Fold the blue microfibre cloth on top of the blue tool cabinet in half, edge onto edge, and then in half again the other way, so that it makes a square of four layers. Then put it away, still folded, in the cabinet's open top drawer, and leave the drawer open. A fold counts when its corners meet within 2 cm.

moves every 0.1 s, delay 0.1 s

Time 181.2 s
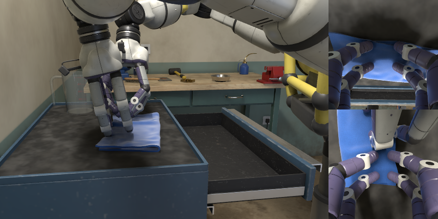C514 R467558491497591458400499506020t529477734i529523735m471523734r471478735e546461614 L466560458520598504482500598050t529538734i529463734m471463734r471538735e502471350

R502501505500503499500r500498500 Lt500500501i500498502
R502501505500503499500e505494503
R502501505500504500500
R502501504500504500500 L500505499
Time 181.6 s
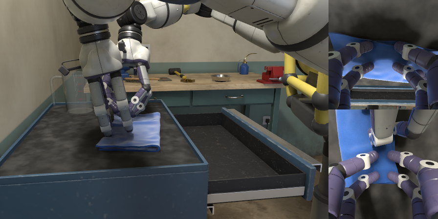C514 R468558493495591458401500510020t529477734i529523735m471523734r471477734e548459616 L466560458520598504482500598050t529538735i529463735m471463734r471538735e502471350

R502501504500503500500 Li500498501
R501501504500503500500
R501501503 L500505500i500497501
R501501503 Lt500499500
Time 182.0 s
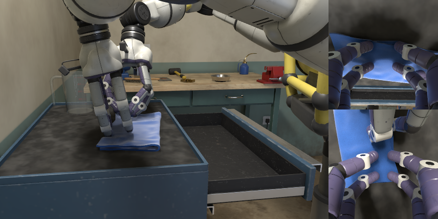C514 R468558494493590458401499515020t529477734i529523735m471523734r471477734e550458617 L466560458520598504482500598050t529538735i529463734m471463734r471538735e502471350

hold
hold
hold
R500497499r500499501
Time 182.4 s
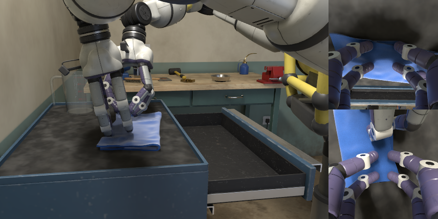C514 R469558495493590458401499515020t529477734i529523735m471523734r471477734e550458618 L466560458520598504482500598050t529538735i529463734m471463734r471538735e502471350

R500493498 L500503500i500497502
R500487498r500499501 L500501499t500499499
R501483498501500500500 L500498499
R504478500502499499500r500501499e505486494 L501494500501500500500i500497501
